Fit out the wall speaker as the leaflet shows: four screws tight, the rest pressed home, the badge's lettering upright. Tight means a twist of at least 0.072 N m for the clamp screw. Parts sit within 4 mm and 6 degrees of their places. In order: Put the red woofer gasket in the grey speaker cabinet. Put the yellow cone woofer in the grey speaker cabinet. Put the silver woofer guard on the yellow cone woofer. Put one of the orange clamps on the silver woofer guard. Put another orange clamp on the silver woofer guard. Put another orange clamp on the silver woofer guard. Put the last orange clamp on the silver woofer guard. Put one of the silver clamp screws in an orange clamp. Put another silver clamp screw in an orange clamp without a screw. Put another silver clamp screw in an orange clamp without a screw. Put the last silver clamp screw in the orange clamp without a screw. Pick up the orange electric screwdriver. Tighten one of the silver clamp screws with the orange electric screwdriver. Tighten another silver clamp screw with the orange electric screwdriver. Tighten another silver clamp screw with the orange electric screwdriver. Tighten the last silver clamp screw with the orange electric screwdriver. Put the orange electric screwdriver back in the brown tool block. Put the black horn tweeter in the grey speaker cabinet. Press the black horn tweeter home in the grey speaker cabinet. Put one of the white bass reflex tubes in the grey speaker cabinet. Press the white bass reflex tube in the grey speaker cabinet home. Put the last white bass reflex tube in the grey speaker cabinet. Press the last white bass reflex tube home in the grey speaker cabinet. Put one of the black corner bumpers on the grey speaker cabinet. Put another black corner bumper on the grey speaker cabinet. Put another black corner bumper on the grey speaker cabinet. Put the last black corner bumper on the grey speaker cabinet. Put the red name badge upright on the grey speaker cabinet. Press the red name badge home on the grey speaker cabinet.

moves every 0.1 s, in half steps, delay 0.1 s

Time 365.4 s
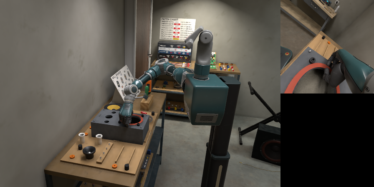C522 R486674560500600500476500403001t517534607i519557608m506543568r490541560l479541554e544600638

Rt500498500i500502500
Rt500497500i500503500
Rt500494500i499508500m500500502r500500501l500500501
Rt500493500i499510500m500500504r500500502l500500502
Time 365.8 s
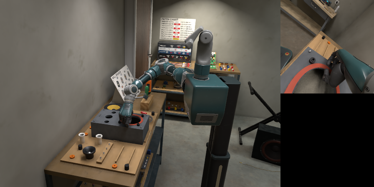C522 R486674560500600499476500403005t517531607i519559608m506543567r490541560l479541554e544600638

Rt500496500m500500505r500499504
Rm500500505
Rr500500502l500500502
Rm500500502r500500502
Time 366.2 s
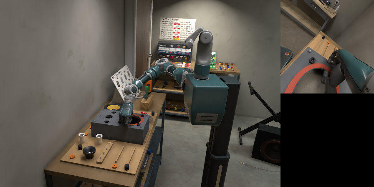C522 R486674560500600500476500403015t517526607i518568608m506543573r490540564l478541556e544600638

Ri499500499
R501490498m500500501l500499501
R503478500
R501462498
R502454497l501499501
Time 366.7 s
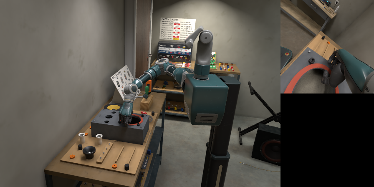C522 R486673560500600499476500403015t517526607i517568607m506543574r490540566l478540558e544599639

R501460496
R502474497
R501486498
hold
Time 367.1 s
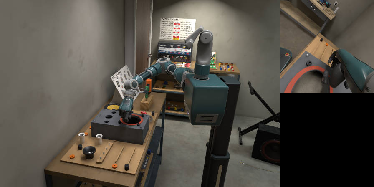C522 R486665560500600500476500403015t517526607i517568607m506543574r490540566l479539559e546598639

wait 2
Rt500499501i500501503m500500501
Rt500494509i500508511m499501512
Rt500482516i502522517m499510531
Rt501472516i502532513m499539546
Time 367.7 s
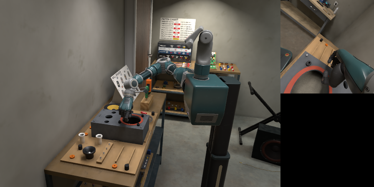C522 R486665560500600499476500403018t517524609i517571612m506543577r490540566l479539559e546598639

Rt501469508i505527505m501560538
Rt498480502i503512501m501553520
Rt497491499i504504500m501527503
Rt497496499i503502500m501510499
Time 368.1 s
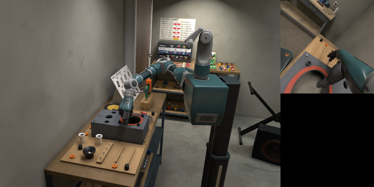C522 R486665560500600500476500403094t518491624i521604625m506596626r490540566l479539559e546598639

hold
R502492497503498500500t499505501i501493501m500495500
R501480498506494499500t500512501i500488501m500487500
R498464509511486499500t500511501i500488500
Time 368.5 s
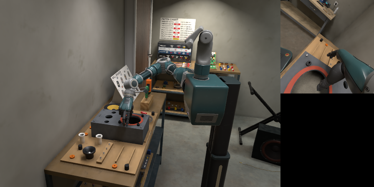C522 R486664560500600500477500403096t515489623i524604625m507605625r490540566l479539559e546598639

R493454525520478498500t500512500i500490500m500488500
R484458549525472497500t500511500i500489500m500488500
R480474574528470497500t500512500i500488500m500488500e489480494
R478488592528470499500t500512500i500489500m500488500e495486496
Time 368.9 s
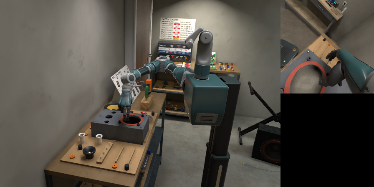C522 R484657566501599512490512401069t515504625i524588626m506588625r490540566l479539559e543595638

R478494599530470501500t500510500i500489500m500488500e503486500
R479496604529468502500t500510500i500488500m500488500
R479498604530468504500t500509500i500488500m500489500
R478496605531468506500t500510500i500494500m500495500
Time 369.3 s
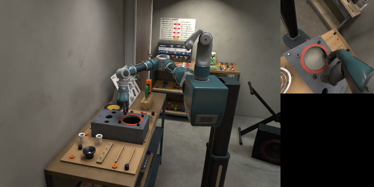C522 R480655586496595530511530405041t515517625i524574626m506573625r490540566l479539559e543592638

R479498604531470506500t500500499i500499500m500499500
R479498604529468508500t500504499i500496499m500497499r500500499l500500499
R479502604530468511500t500502500i500498500m500498500r499500500l500500501e515500507
R482512600530466514500t500502500i500498500m500499500r499500500l500501500e521502509
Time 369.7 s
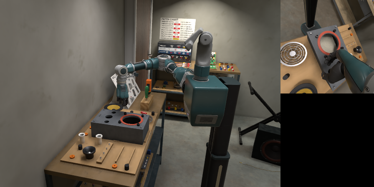C522 R475654608484587546529549417029t515523624i524567625m506568625r490540566l479539559e545593638

R483528593530464516500t501507499i500497499m500497499r500501499l500500499e527510511
R486548578531462519500t500501500i500501500m500500501r501500500l501500500e531518512
R492566562530464521500t500503500i500499500m500499500
R497576543525466520500t500505499i500498500m500498500r500500498l500500499
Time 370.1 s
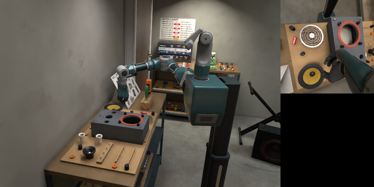C522 R470659628463574556540567438020t516529624i524564625m506564624r490540565l479539559e550594640

R500578526522470517500t500499500i500501500m500501500r500500501l500500501
R504564511514478514500
R506546502510486510500l500500501
R507526498503492505500
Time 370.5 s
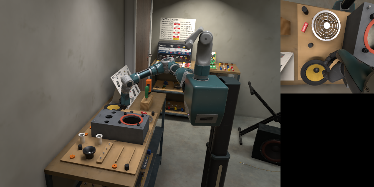C522 R469673635444560557543580457021t515529624i524565625m506565625r490540566l479539560e554598642

hold
hold
hold
hold
R501498498502500501500
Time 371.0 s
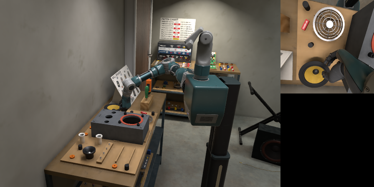C522 R469677634441558556542581460023t515528624i524566625m506566625r491540566l479539560e555599642

hold
R501498498
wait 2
R498508496
R498520496
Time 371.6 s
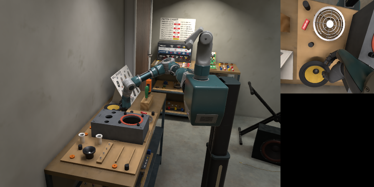C522 R469677635440558556542582460023t515528624i524566625m506566625r491540566l479539560e554599642

R498534496
R500538500
R493532505
R490522513
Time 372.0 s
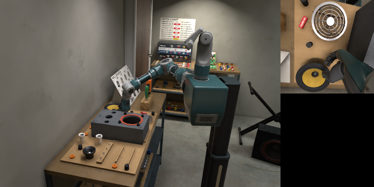C522 R468683635441558556542582461023t515528624i524566625m506566625r491540566l479539560e552600641

R486510514
R489502511
R493498505
hold
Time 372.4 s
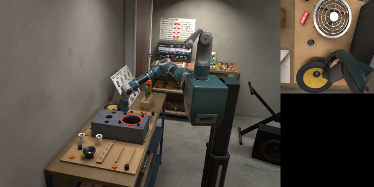C522 R465685638441558556542582460023t515528624i524566625m506566625r491540566l479539560e549601640

hold
Rt500502500i500498500m500497500
R501498498t500504500i500496500m500495500
Ri500496500m500495500
Rt500503500i500496500m500495500
Rt500503500i500496500m500495500
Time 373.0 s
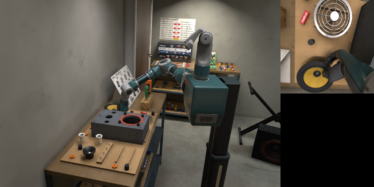C522 R465685638441558556542582460017t515531624i524563625m506562625r490540566l479539560e549601640

Ri500496500m500495500
Rt499503500i500495500m500495500
Rt499503500i500495500m500500499
Rt500503500i499500500
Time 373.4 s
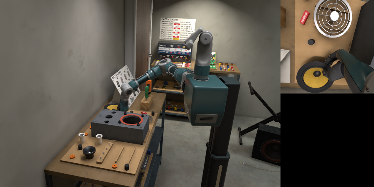C522 R465686638441558556542582460010t515533624i524559626m507557626r491540566l479539560e549601640

Rt500503500i500501499m500501499
Rt500503500i500501499
Rt500503500
Rt500503500
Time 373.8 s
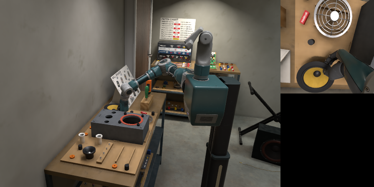C522 R465686638441558556542582460006t515537624i524559625m507559625r491540566l479539560e549601640

Rt500504500
Rt500505498i499497499m499497498r500500499
Rt502517493i498491497m499491496r500500497l500500498
Rt504528486i497485494m499485493l501500497
Rt504529485i497484494m499484492r500500497
Rr500500497l501501497
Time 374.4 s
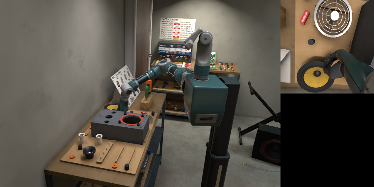C522 R465685638440557556542582461001t515541623i523557625m507557625r491540564l479539558e549601640

hold
Rr500500497l500500498
Rr499500497l500500498
R502496497
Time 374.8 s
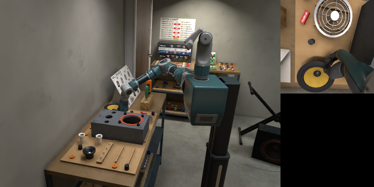C522 R465685638440557556542582461001t515541623i523557625m506557625r491540561l479540555e549601640

R502486501r500501497l500501498
R498476506
R491464508e500488500
R486460512r499501499l500501498
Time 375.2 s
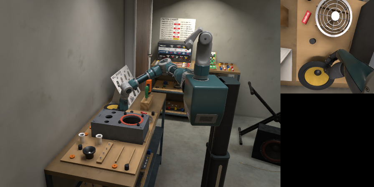C522 R464683639441558556542582461000t515542623i523557625m506557625r491541558l479541553e550600641

R478458515
R477462520t503523488i497485493m499483491r499501499
R474460523
R475460521
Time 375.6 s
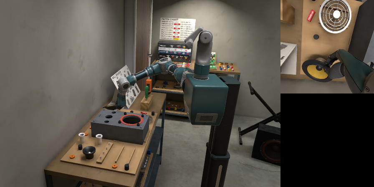C522 R459676643441558556542581460000t516544622i523557625m505558625r490542557l478542551e549598640

R482456516t502524488i498484493r500502499
R486452512i498483492m501486492
R491446505
R495446503t501526486m499488493
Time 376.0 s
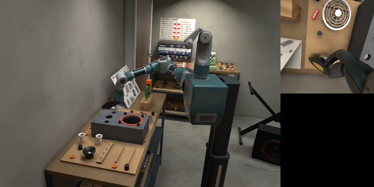C522 R455668647441558556542581460000t516542623i522557625m508555624r490543556l478542551e547597640

R501456498t500527486i499485493
R504468498
hold
R502490497
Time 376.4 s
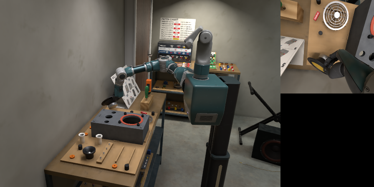C522 R455661647441558556542581460000t516542623i523556624m504555624r490543556l478542551e548596640

Rt501527486i498486494
hold
hold
R505482494502504501500
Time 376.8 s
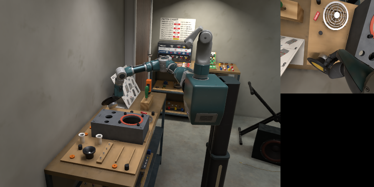C522 R455661647441558556542581460000t516542623i523556624m504555624r490543556l478542551e548595640

R507468485502510501500
R517460462500518503500t500527486e497488498
R527462440502522501500e497486498
R536462422502526501500e491488495
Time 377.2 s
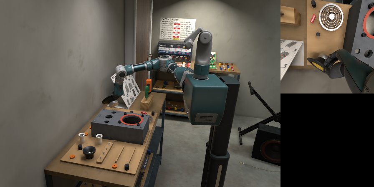C522 R457656643446558561538581457000t515542623i523556624m504555624r490543556l478542551e548594640

R538462416502528501500e485488493
R538464416502528501500e485486493
R539466419502528501500e477488490
R536468419500530500500e476482489
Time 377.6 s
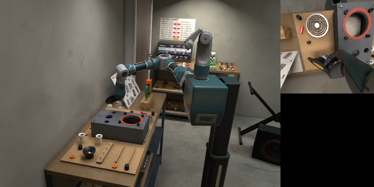C522 R464649628458558570530582451000t515542623i523556624m504555624r490543556l478542551e546591639

R534468418500530500500t499527486i497487495
R535468413502528501500
R538466410502528501500
R539466411500528500500
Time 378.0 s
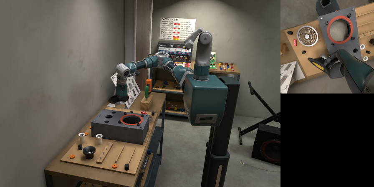C522 R471644611472557577519582446000t514542623i522556624m504555624r490543556l478542551e541588636

R537466414500528500500
R534468418502528501500e460472471
R533468419502530501500
R536468419500530500500
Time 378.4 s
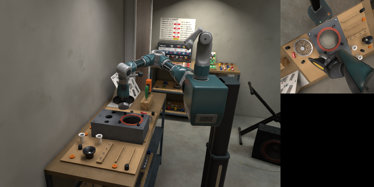C522 R479638595487558581508582443000t514542623i522556624m504555624r490543556l478542551e532584631

R539470419501528498500
R539474419501528498500
R535480420502530501500e461478462
R527502437502530501500e466488466
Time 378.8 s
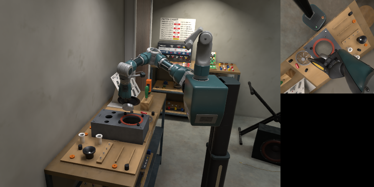C522 R486632579504558582497582442000t514542623i522556624m504555624r490543556l478542551e524579624

R518522455500528500500e475500477
R509532479501520498500e485510490
R505526491500512500500t499527486m502486493e492510497
R502514497502506501500e497506500
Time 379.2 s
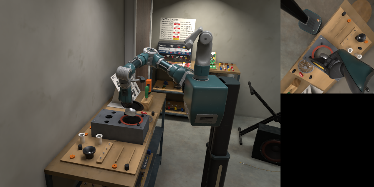C522 R489637572517558580488582444000t514542623i522556624m504556624r490543556l478542551e518578618

hold
Rm497488494
hold
hold
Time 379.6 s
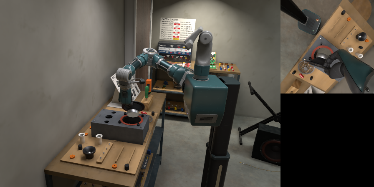C522 R490638572519558579486582444000t512542623i522554624m509557625r490543556l478542551e518578618

R493500505501500498500t502527486i499489495m497486493
R489506511
R489516511
R493522505t504527486i498490495
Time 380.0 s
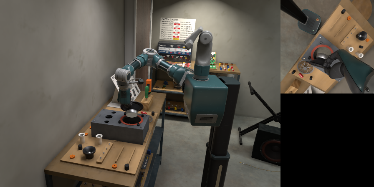C522 R488640573519558579487582444000t511542623i523554624m509557624r490543556l478542551e518579619

R499524494
R501522486
R502524478
R500526477
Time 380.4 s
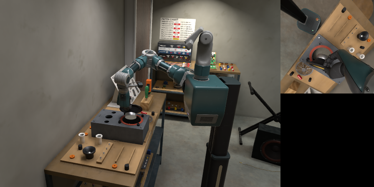C522 R487644572519558580487582444000t512542623i523554624m509557624r490543556l478542551e516581618

R500530474t505526486m496486493
R501530476
R501530476
R502530478
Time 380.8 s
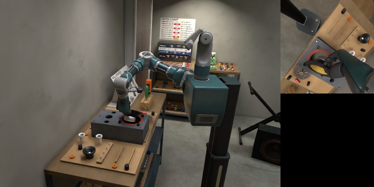C522 R487650567519557580487582444000t513544622i524557624m508557624r490543556l478542551e512584614

R503532480t504524488i497486494m497485492e484512482
R505532481e485510483
R504532482e487514487
R502534484e487520487
